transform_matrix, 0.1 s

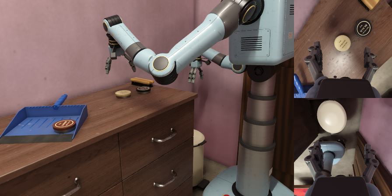R 509 -241 745, -4 0 -100, 0 -100 0, 104. L 507 411 925, 20 -28 -94, -80 -60 1, 104. Camera -375 1133 1150, 67 -68 -30, -72 -70 -4
right matrix: 0.999 0.000 -0.040 0.509 0.000 -1.000 -0.001 -0.241 -0.040 0.001 -0.999 0.745; gripper: 0.104
left matrix: 0.568 -0.799 0.199 0.507 -0.749 -0.602 -0.277 0.411 0.341 0.008 -0.940 0.925; gripper: 0.104

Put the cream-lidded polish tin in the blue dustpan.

right matrix: 0.999 0.000 -0.053 0.507 0.000 -1.000 -0.002 -0.241 -0.053 0.002 -0.999 0.715
left matrix: 0.568 -0.798 0.200 0.508 -0.748 -0.602 -0.278 0.411 0.343 0.008 -0.939 0.902
